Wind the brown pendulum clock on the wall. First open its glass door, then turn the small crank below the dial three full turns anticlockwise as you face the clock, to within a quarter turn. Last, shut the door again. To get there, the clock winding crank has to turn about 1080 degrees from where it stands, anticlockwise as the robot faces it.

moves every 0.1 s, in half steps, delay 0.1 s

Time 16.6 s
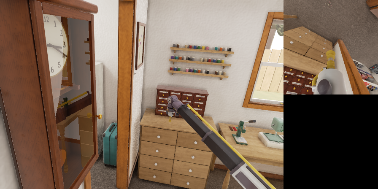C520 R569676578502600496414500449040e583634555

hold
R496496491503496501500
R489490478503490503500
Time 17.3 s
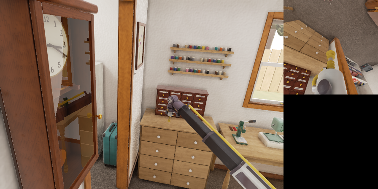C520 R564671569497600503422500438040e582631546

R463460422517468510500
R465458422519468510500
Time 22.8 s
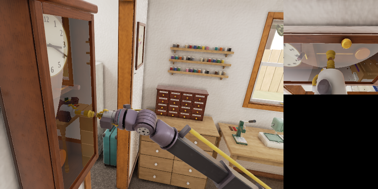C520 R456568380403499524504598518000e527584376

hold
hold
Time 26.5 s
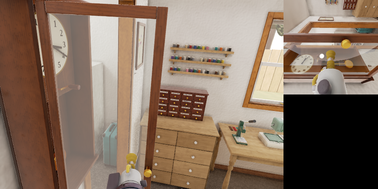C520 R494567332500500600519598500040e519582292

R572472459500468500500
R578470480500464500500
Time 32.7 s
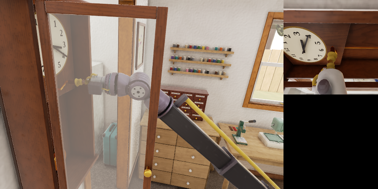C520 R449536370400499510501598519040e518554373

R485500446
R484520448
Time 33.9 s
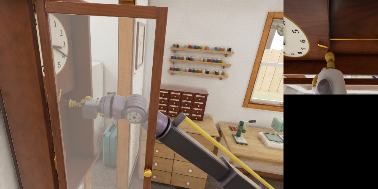C520 R447551363400499510501598519040e518568367

R505468545
R502454533
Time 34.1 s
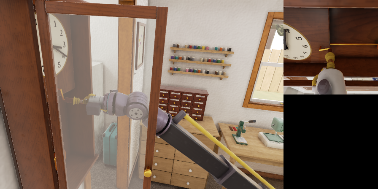C520 R449550368400499510501598519040e519567371

R501448519
R497448499
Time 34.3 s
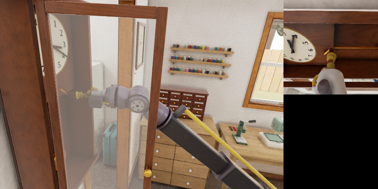C520 R449546372400499510501598519040e519563375

R493450483
R491458467
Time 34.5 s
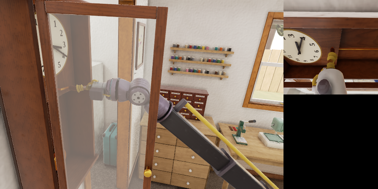C520 R449541372400500510501598519040e519558375

R489468455
R486486448
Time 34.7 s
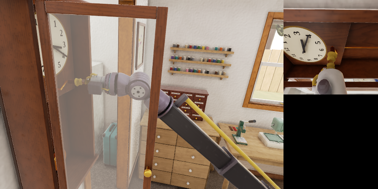C520 R449536370400500510501598519040e518554373

R485502446
R486524443
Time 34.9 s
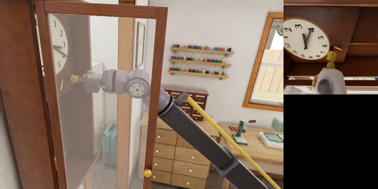C520 R448533365401499510501598519040e517552368

R485538452
R492546473
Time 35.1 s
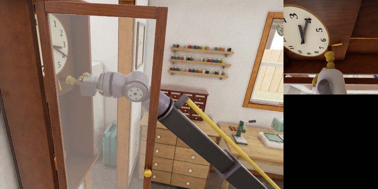C520 R447535359400499510501598519040e516553363

R494552490
R496556506
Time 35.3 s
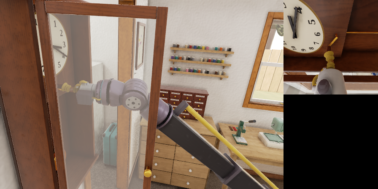C520 R446539355400499510501598519040e516557360

R499552520
R503542535
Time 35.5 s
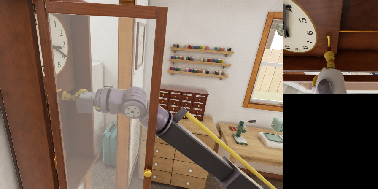C520 R446545355400499510501598519040e516562360

R505530545
R505514552
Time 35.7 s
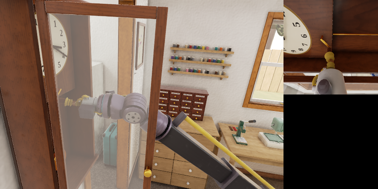C520 R447549358400499510501598519040e517567363

R507500555
R507480551
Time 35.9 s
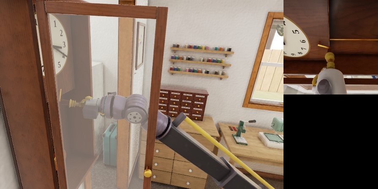C520 R448551363400499510501598519040e518568367

R506466543
R503460529
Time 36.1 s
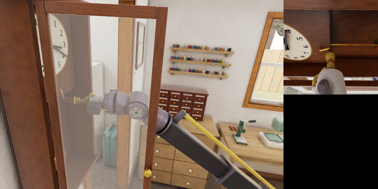C520 R449550368400500510501598519040e519567372

R500462515
R498470505
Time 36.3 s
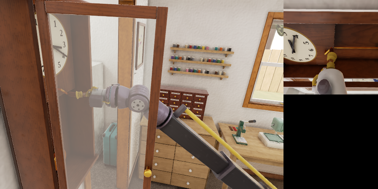C520 R449546372400499510501598519040e520563375

R496478500
R497488497
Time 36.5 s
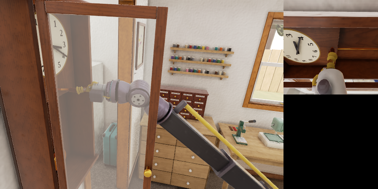C520 R449543373400500510501598519040e519560375

hold
R497498499
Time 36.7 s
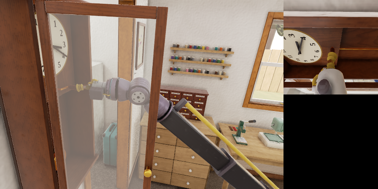C520 R449541372400500510501598519040e519559375

hold
R500498500
R514498497
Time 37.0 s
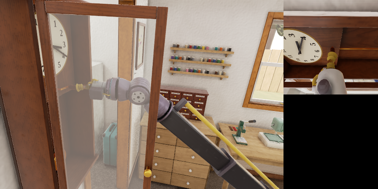C520 R449541372400500510501598519040e519559375

R534498493
R563500486500504500500
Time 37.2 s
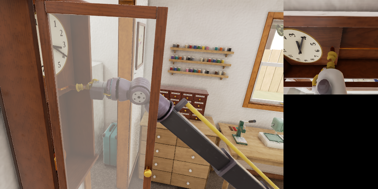C520 R450541372400500510501598519040e520559375

R586504483500510500500
R600508480500518500500
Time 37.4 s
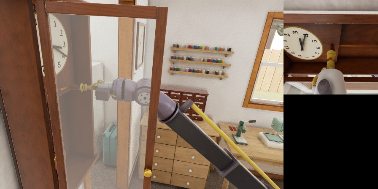C520 R456541371401500511502598519040e526559373

R604512476500522500500
R607514471500524500500
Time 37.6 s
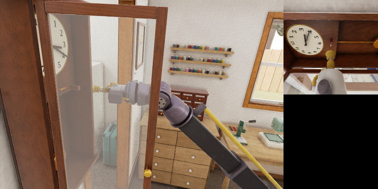C520 R466542369401500517503598519040e536560369

R603516466500524500500
R599516461500524500500
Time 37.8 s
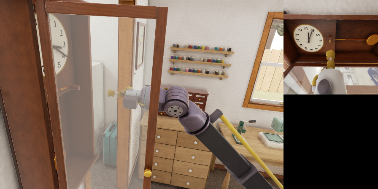C520 R478544366403499525504598518040e546562362

R602514458500524500500
R597514453500524500500
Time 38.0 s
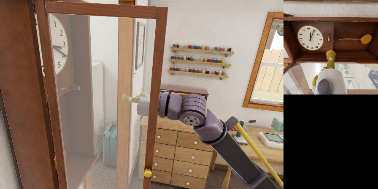C520 R488546362406499534506598518040e555565355

R593516446500524500500
R585514436500524500500
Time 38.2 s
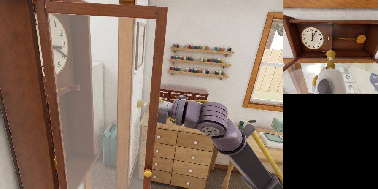C520 R499547357409499542507598517040e564566347

R578512430499524498500
R565514419500522500500
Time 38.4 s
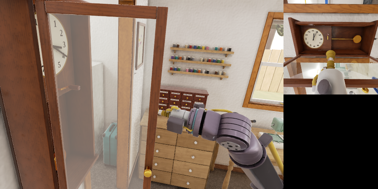C520 R508549351413499550509598517040e571568338

R551516407500522500500
R526518402500522500500
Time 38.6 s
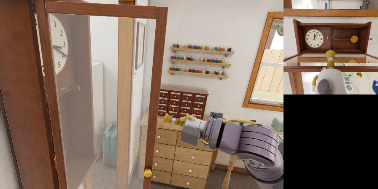C520 R515550343418500557510598516040e575569327

R497518405500522500500
R464518420500522500500
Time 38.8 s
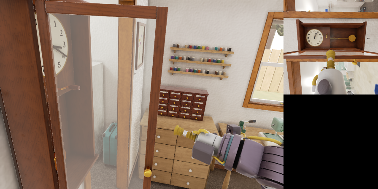C520 R518552332423499563511598515040e576571314

R438520436500520500500
R421524463500520500500
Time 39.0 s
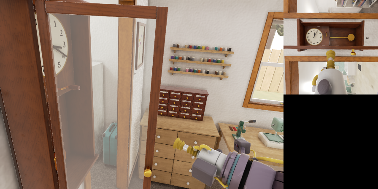C520 R515554324428499569513598514040e571572303

R415524491500522500500
R425522521500520500500
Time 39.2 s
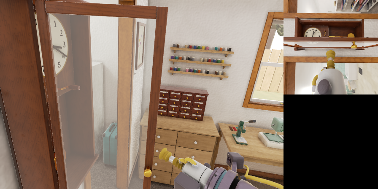C520 R507556319433499575513598513040e561574297

R445516545500516500500
R469510553
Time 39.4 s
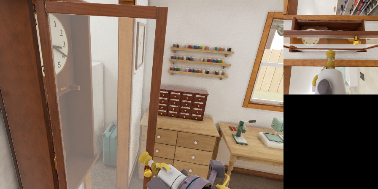C520 R498559321440499580514598512040e550575296

R486504551
R500500543500496500500
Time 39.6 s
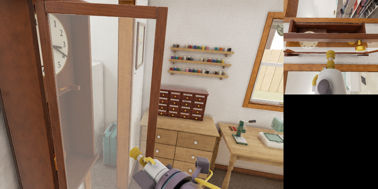C520 R494560327443499582515598511040e545577300

R504498542500490500500
R503500546500486500500
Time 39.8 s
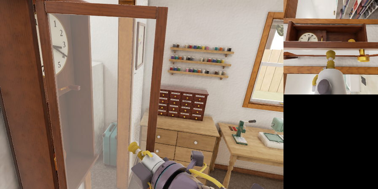C520 R494560332442499581515598512040e545577304

R500500554500482500500
R493500565499478498500
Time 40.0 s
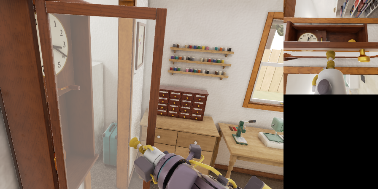C520 R494560336438499578514598512040e547577310

R486500574499474498500
R479498582500472500500
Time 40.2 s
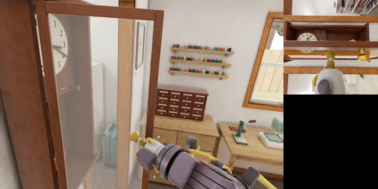C520 R493560343432500573514598513040e550577318

R470498581500472500500
R462498577500474500500
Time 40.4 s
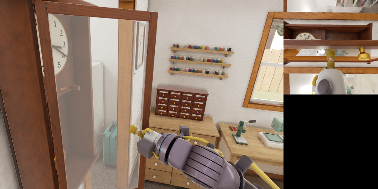C520 R491560351425500566512598515040e551577330

R456498573500474500500
R451500567500474500500
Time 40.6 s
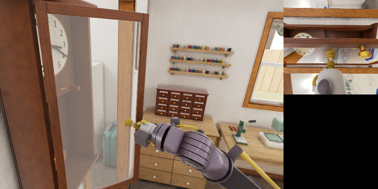C520 R488560359419500558511598516040e550577341

R445500563500474500500
R439498557500474500500
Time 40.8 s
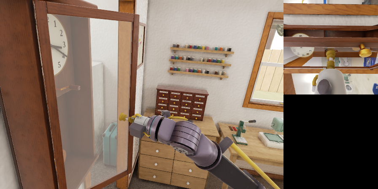C520 R483560366413500550509598517040e548578351

R436498549498476501500
R435500543500480500500
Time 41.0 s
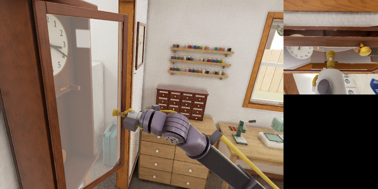C520 R476560372409500541508598517040e543577360

R438500533500482500500
R445500524500484500500
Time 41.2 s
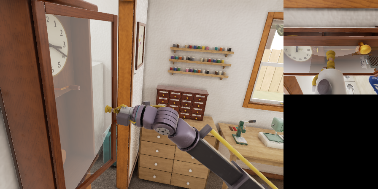C520 R470560376406500534506598518040e538577367

R457500517500488500500
R467500509500492500500
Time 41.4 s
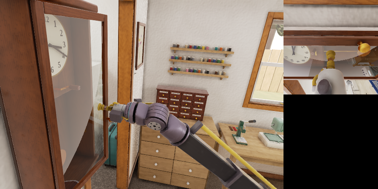C520 R463560379404500528505598518040e533577372

R473500508
R479500506500498500500
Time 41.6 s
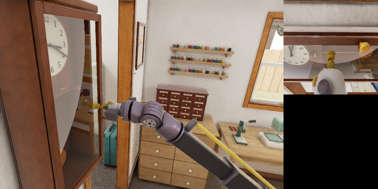C520 R460560380403500525505598518040e530577375

R482500503500498500500
R486500501500498500500
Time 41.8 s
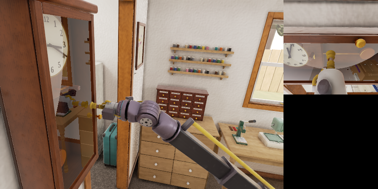C520 R457560380403500525504598518040e528577376

R488500503500498500500
R494500502
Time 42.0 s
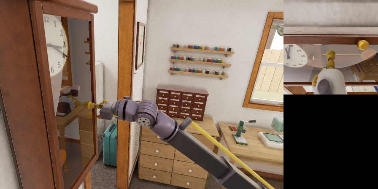C520 R456560381403500524504598518040e526577376

R500500500
R520500496
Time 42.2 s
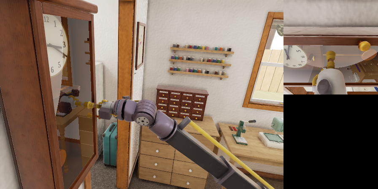C520 R455560381403500523504598518040e525577377

R544500491
R574500486
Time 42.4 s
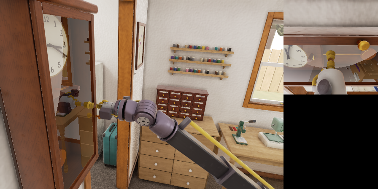C520 R456560380403500523504598518040e527577376

R591500481
R600500480
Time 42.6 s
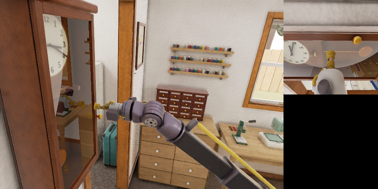C520 R464560379403500523504598518040e534577375

R595500484
R578500486
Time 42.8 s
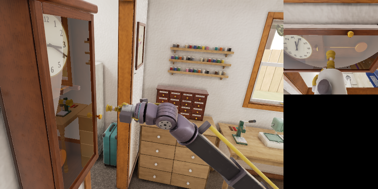C520 R474560377403500523504598518040e544578373

R554500489
R526500496
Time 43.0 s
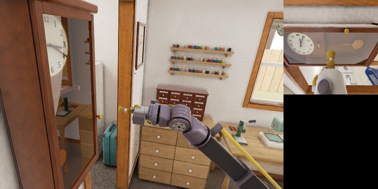C520 R483560375403500523504598518040e552578372

R509498501
hold
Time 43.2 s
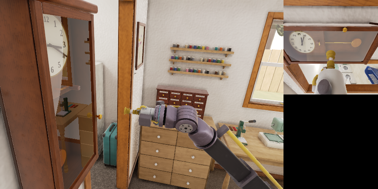C520 R487560374403500523504598518040e555578371

hold
hold
